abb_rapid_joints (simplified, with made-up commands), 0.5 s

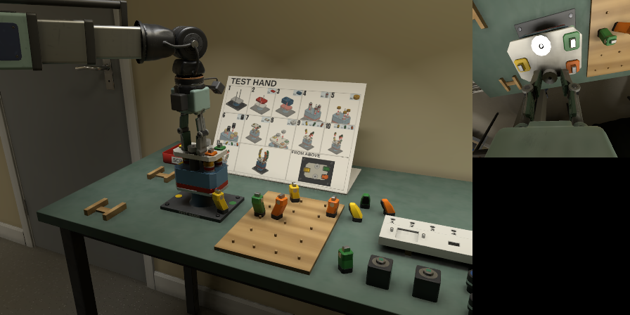R joints 35 86 71 71 0 -86 -27, 542 -344 167, 0 0 -100, -14 -99 0, 35. Torso joints 706. Base. Camera -176 -850 456, 82 45 -35, 47 -88 -2
MoveAbsJ [34.9,86.0,71.0,71.2,-0.1,-86.1,-26.7], v10, fine, tool0;
g_MoveTo 34.9;
Set_torso [705.8];
Set_base [0.0,0.0,0.0];

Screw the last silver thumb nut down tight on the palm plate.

MoveAbsJ [34.8,86.1,70.8,70.9,-0.1,-86.0,-100.7], v10, fine, tool0;
